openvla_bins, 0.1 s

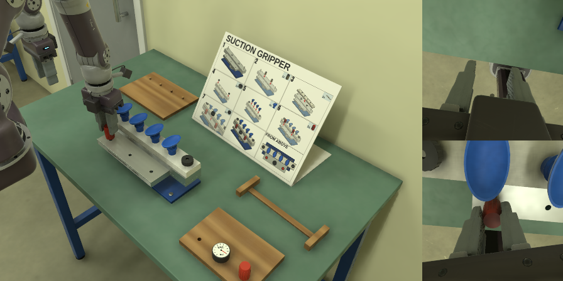R -281 -37 1119, 0 76 65, 88 31 -35, 24. L -467 -184 1170, 0 76 65, 71 46 -53, 44. Base. Camera 838, 0 -76 -65

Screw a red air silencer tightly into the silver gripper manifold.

128 129 128 128 128 128 52 128 128 128 128 128 128 120 128 128 128
